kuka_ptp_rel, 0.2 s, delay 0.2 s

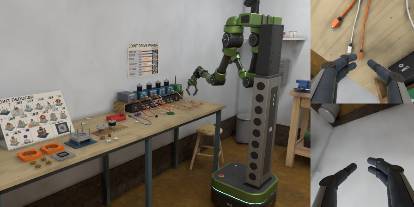R joints 23 3 138 -46 -80 -97, 492 -495 1170, 69 -41 -59, 34 91 -23, 25, tips 0 -21 145, 12 20 146, -12 20 146. L joints -31 25 76 -38 -86 -108, 603 -12 903, 4 -3 -100, 73 68 1, 24, tips 0 21 146, 12 -20 146, -12 -21 147. Torso joints 678. Base. Camera -945 2137 1443, 67 -71 -24, -73 -69 0

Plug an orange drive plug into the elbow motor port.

R: GRIP(24.5)
L: GRIP(24.0)
